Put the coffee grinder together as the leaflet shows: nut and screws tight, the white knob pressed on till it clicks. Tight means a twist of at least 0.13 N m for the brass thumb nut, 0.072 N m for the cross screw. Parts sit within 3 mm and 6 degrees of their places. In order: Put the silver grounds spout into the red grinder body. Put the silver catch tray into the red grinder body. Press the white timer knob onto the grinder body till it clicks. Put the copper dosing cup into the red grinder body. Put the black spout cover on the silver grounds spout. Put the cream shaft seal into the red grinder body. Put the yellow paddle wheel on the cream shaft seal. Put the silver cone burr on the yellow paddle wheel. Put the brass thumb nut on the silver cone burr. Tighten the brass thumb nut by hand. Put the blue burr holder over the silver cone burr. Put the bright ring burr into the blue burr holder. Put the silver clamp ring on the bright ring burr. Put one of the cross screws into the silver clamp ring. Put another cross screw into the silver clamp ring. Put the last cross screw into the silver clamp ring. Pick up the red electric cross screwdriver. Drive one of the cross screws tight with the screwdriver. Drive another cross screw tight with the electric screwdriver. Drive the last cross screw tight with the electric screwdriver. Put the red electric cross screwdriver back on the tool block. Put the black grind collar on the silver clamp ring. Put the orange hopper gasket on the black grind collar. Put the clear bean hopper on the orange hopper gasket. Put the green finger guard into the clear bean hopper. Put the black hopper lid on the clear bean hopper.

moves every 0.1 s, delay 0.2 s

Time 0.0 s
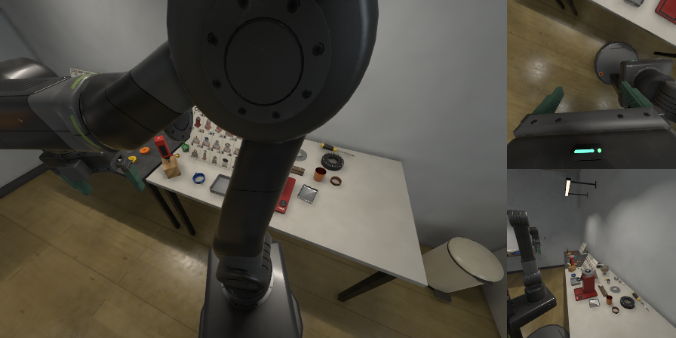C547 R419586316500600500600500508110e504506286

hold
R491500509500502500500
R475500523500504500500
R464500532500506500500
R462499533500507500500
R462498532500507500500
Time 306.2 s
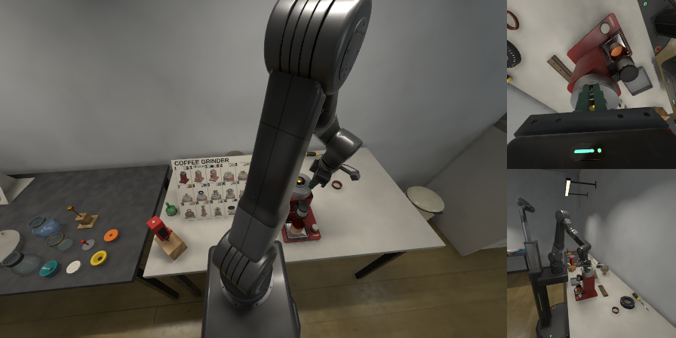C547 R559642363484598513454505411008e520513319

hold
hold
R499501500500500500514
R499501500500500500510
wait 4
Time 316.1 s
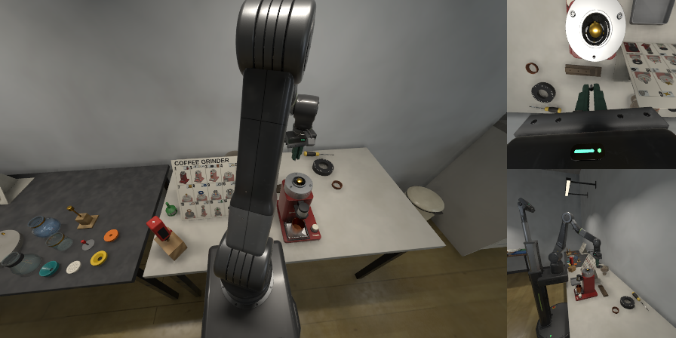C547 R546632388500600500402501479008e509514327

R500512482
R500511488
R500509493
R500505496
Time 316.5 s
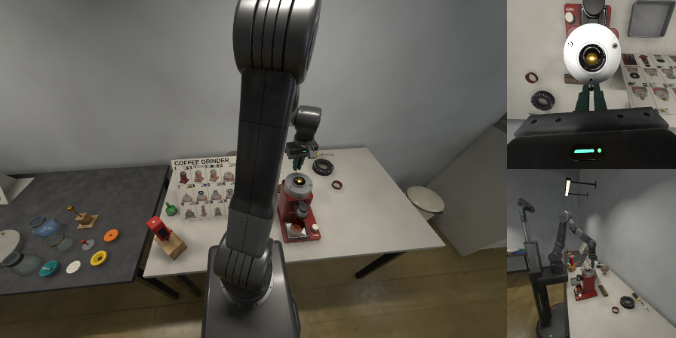C547 R546636380500600500402500479008e509513325

hold
hold
hold
hold
R499500500
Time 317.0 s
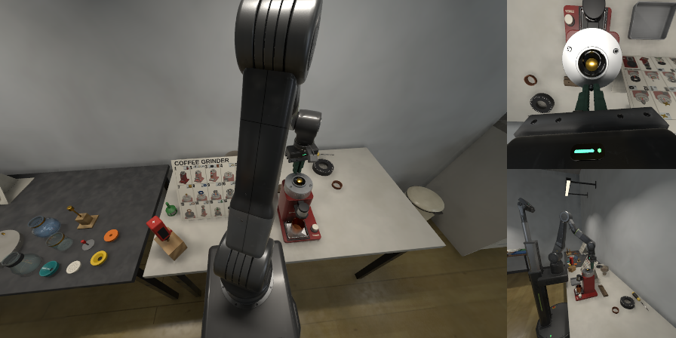C547 R546638379500600500402500478008e510513325

R500500500
R500500500
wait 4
R500500499
R500501499
R499502500
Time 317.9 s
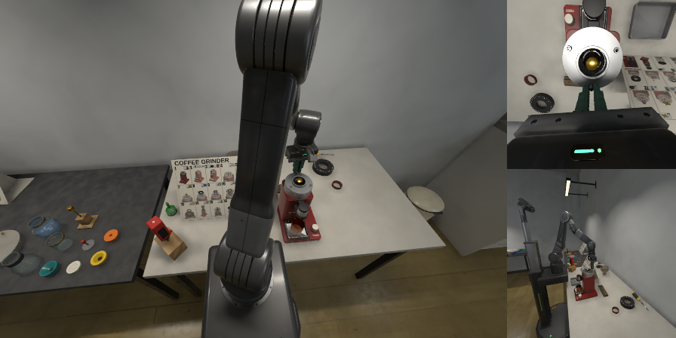C547 R547639379500600500402500478008e510513326

R499502500
R499502499
R499502499
hold
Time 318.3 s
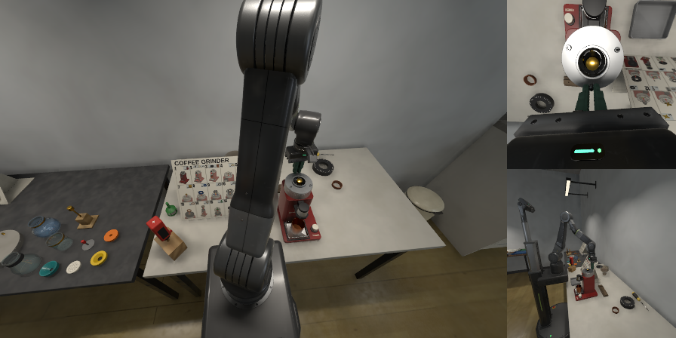C547 R547640379500600500402500478008e510514326

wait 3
R500500499
hold
hold
R499500498
hold
R499500499
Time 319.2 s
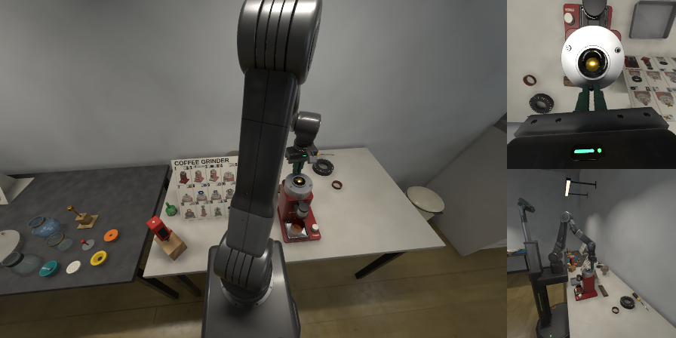C547 R547640379500600500402500478008e510514327

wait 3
R500500500
hold
R500501499
hold
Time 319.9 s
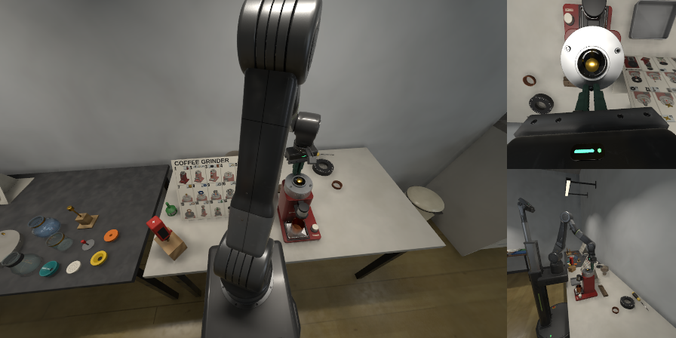C547 R547641379500600500402500478008e510514327

hold
R499500499
hold
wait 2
R500500499500500500510
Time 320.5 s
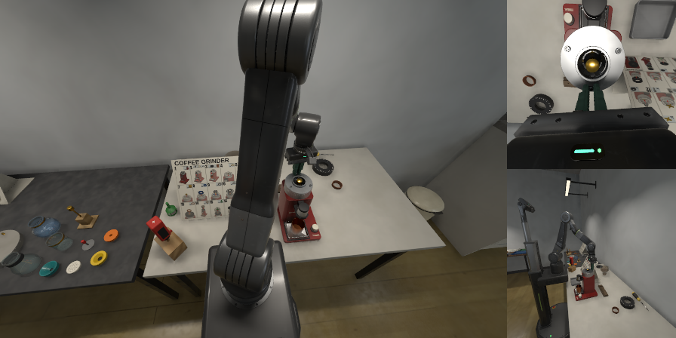C547 R547641379500600500402500478008e511514327

hold
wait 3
R499499500
hold
hold
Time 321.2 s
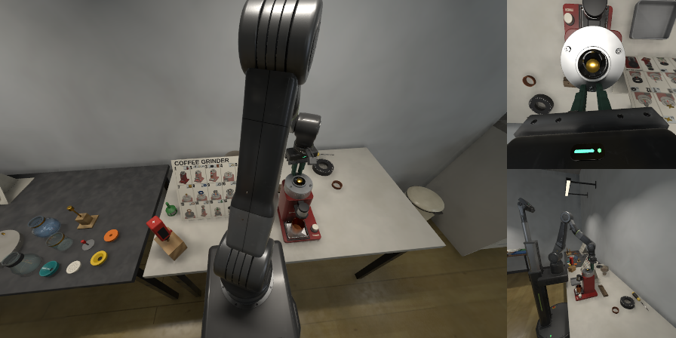C547 R547641379500600500402500479018e511514328

R499498499
R500496499
R500495499
hold
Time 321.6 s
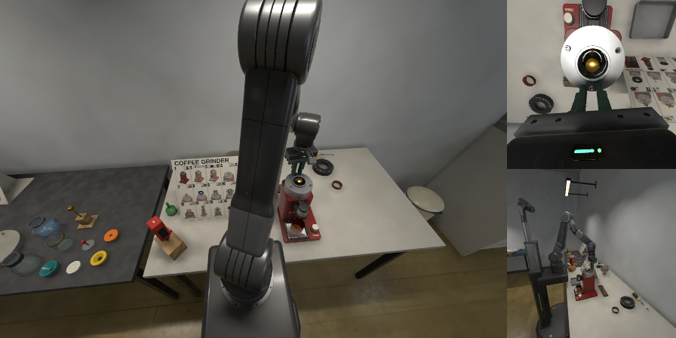C547 R547640379500600500402500478018e510514327

hold
hold
R499487499
R497474499500499500522
R491467497500496500500
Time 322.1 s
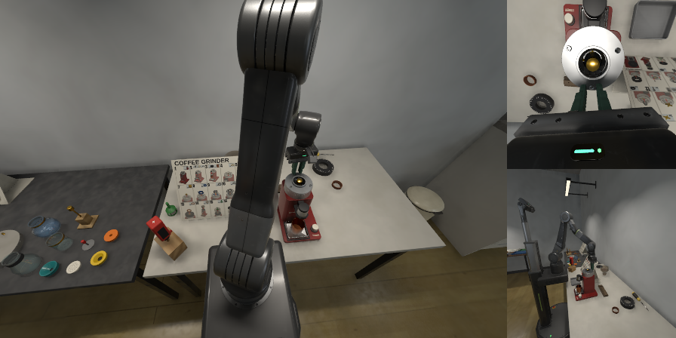C547 R547639379500600500402500478018e510513325

R483468494499492499500
R476477492499488498500
R471488491498485499500
R469494490498483499500
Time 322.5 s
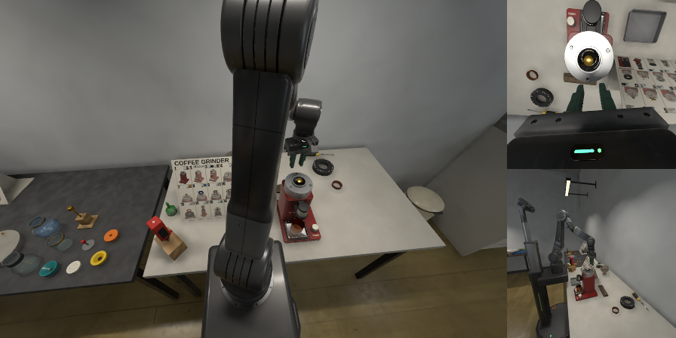C547 R542626378502600500405501470040e504509314

R468495490498482498500
R468495490498483498500
R468495491498483499500
R468496491498483499500
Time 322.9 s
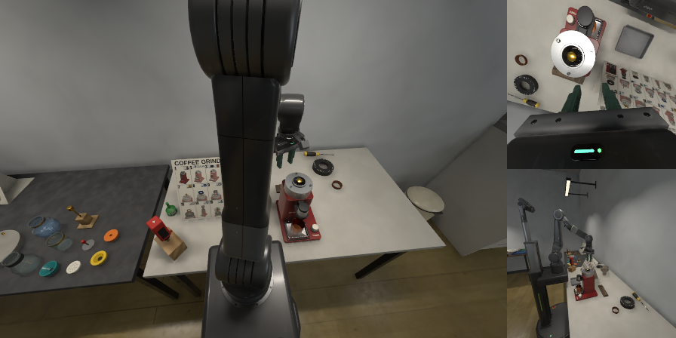C547 R528623374505600497416503446040e498507307

R468496490498483499500
R468495490498483499500
R468495491498483499500
R468495491498483499500
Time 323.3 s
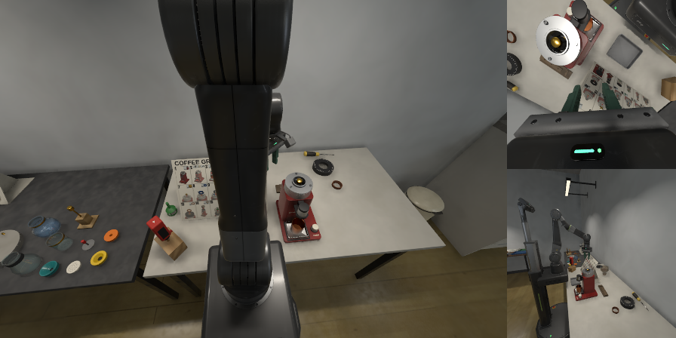C547 R514621370508600496433503426040e495506299

R468495491498483499500
R469496491498483499500
R469496491499483499530
R468497490499483499500
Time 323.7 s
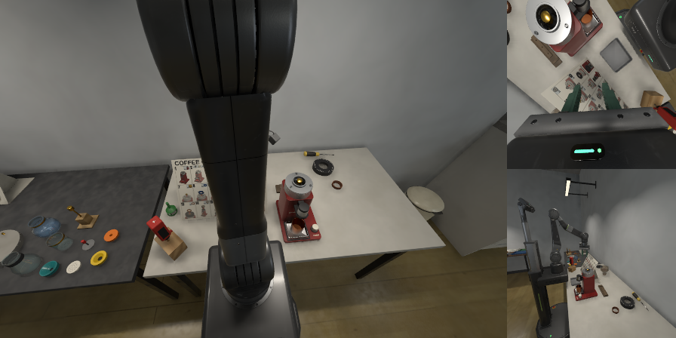C547 R500619366512599496455502411040e494506294

R466500488499483499500
R465504486499483498500
R464507484500483498500
R463508483501483498500
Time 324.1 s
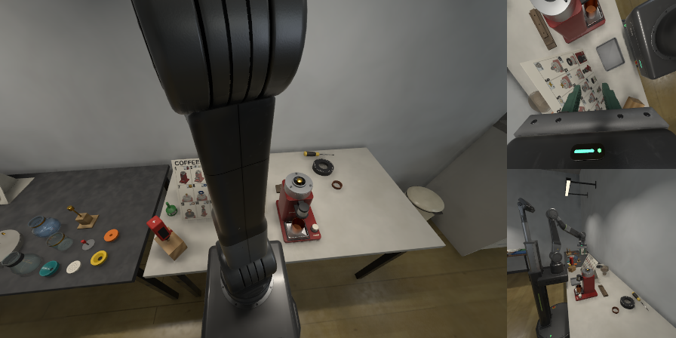C547 R485618361516599498480501402057e494505291

R462509482501483498500
R462509482500483497500
R462509481500484498500
R462509482501484498500
